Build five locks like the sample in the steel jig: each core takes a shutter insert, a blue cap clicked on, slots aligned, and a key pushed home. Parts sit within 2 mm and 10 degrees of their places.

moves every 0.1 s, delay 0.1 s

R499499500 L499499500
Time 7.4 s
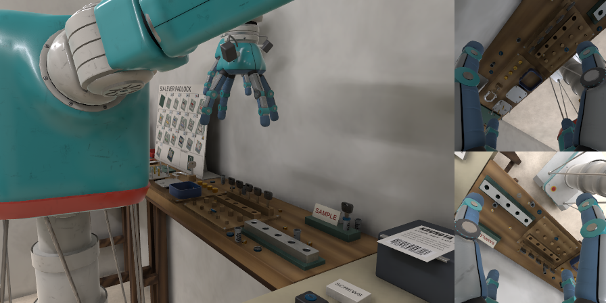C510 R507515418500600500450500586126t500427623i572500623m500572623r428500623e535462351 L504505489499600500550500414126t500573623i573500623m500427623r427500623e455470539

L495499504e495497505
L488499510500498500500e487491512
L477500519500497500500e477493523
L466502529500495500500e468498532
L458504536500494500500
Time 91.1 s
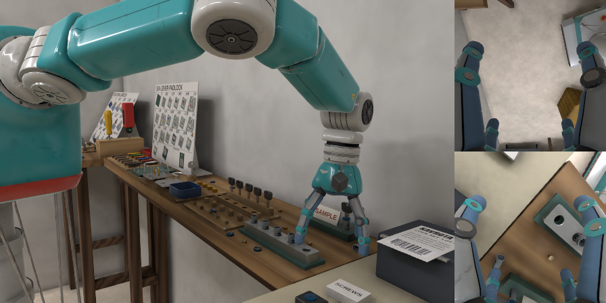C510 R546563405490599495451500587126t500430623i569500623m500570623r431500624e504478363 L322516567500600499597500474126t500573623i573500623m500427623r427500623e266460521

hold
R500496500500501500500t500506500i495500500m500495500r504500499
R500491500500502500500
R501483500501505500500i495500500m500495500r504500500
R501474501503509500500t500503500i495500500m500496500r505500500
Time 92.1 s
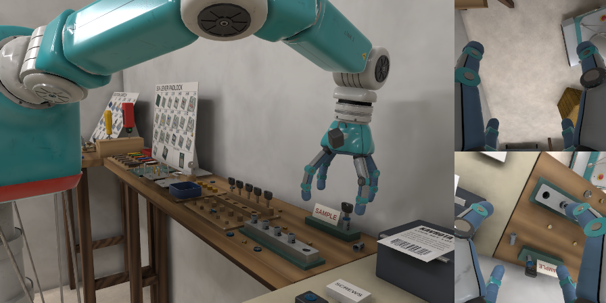C510 R551545407488599506481492598106t500440623i558500623m500559623r442500623e502474361 L322516567500600499597500474126t500573623i573500623m500427623r427500623e266460521

R526519510503515502500t500503500i495500500m500495500r505500500
R526531509502510501500t500503500i495500500m500495500r505500500
R524533509501505500500t500504500i495500500m500495500r505500500
R515526506500502500500t500504500i495500500m500495500r505500500e510516520
R505515503t500504500i495500500m500495500r505500500e505508510
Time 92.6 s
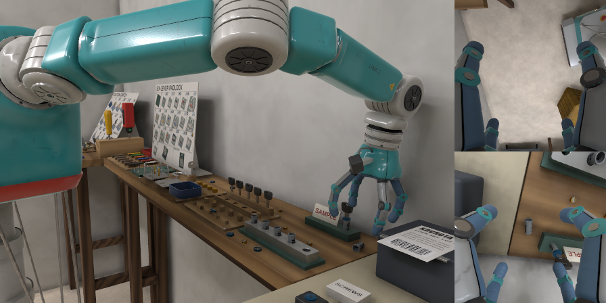C510 R564559412487598511497488599091t500445623i551500623m500549623r449500623e510485373 L322516567500600499597500474126t500573623i573500623m500427623r427500623e266460521

R500505501t500504500i495500500m500495500r505500500e501501503
Rt500504500i495500500m500495500r505500500
R499499501t500504500i495500500m500495500r505500500
Rt500504500i495500500m500495500r505500500
Rt500504500i495500500m500495500r505500500
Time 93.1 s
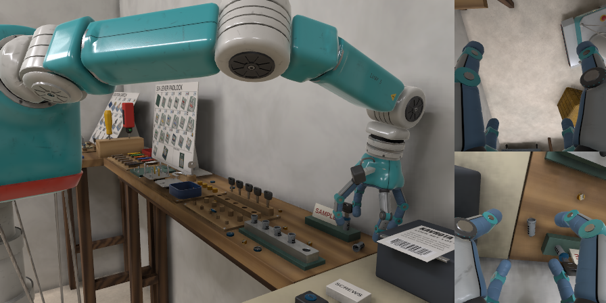C510 R564560412487599512497488599078t500451623i544500623m500542623r456500623e510485374 L322516567500600499597500474126t500573623i573500623m500427623r427500623e266460521

Rt500505500i495500500m500495500r505500500
Rt500505500i495500500m500495500r505500500
Rt500505500i495500500m500495500r505500500
Rt500505500i495500500m500495500r505500500
Rt500505500i495500500m500495500r505500500
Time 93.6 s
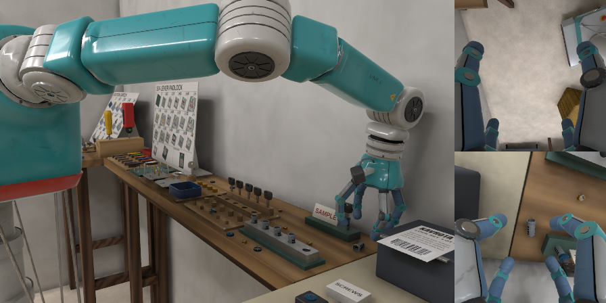C510 R564561412487599511497488599064t500458623i537500623m500536623r462500623e510485374 L322516567500600499597500474126t500573623i573500623m500427623r427500623e266460521

Rt500505500i495500500m500495500r505500500
Rt500505500i495500500m500495500r505500500
Rt500505500i495500500m500495500r505500500
Rt500505500i495500500m500495500r505500500
Rt500505500i495500500m500495500r505500500
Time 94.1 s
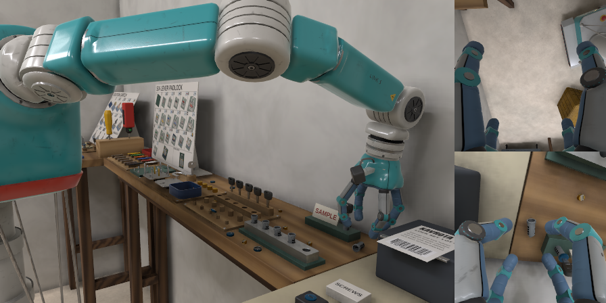C510 R564561412487599511497488599050t500465623i530500623m500529623r469500623e510485374 L322516567500600499597500474126t500573623i573500623m500427623r427500623e266460521

Rt500505500i495500500m500495500r505500500
Rt500505500i495500500m500495500r505500500
Rt500505500i495500500m500495500r505500500
Rt500505500i495500500m500495500r505500500
Rt500505500i495500500m500495500r505500500
